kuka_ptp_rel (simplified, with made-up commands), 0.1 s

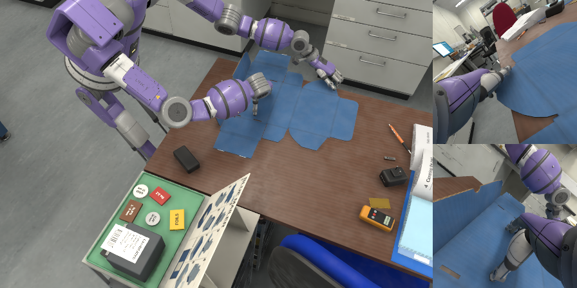R joints 75 4 -66 69 72 -61 -49, 460 145 756, 0 3 -100, -13 99 3, 96, tips 16 -10 122, 21 105 124, 4 106 126, -13 107 121. L joints 61 26 -9 48 38 -38 -11, 657 371 710, 14 -5 -99, -99 -9 -14, 0, tips 64 -96 80, 23 -83 105, 5 -84 111, -14 -78 106. Torso joints 411. Base. Camera 768 -764 1771, -29 52 -80, 90 44 -4

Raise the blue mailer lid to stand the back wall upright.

L: PTP_REL {A1 -0.05, A2 0.01, A3 0.00, A4 0.21, A5 -0.12, A6 -0.12, A7 0.18}
